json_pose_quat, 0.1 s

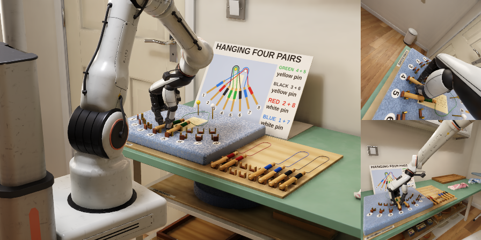R 497 312 74, 2 0 -100, -7 100 0, 0, tips 22 51 176, 23 80 179, 9 64 89, -15 61 80, -31 59 72. Camera -602 -1124 713, 60 73 -33, 78 -63 0
{"arm": {"position": [0.497, 0.312, 0.074], "rotation": [0.008, -0.033, 0.999, 0.001], "gripper": 0.000, "thumb": [0.022, 0.051, 0.176], "index": [0.023, 0.080, 0.179], "middle": [0.009, 0.064, 0.089], "ring": [-0.015, 0.061, 0.080], "little": [-0.031, 0.059, 0.072]}}

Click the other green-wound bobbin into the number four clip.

{"arm": {"position": [0.497, 0.312, 0.077], "thumb": [0.024, 0.066, 0.172], "index": [0.026, 0.064, 0.173], "ring": [-0.014, 0.061, 0.080], "little": [-0.030, 0.059, 0.073]}}
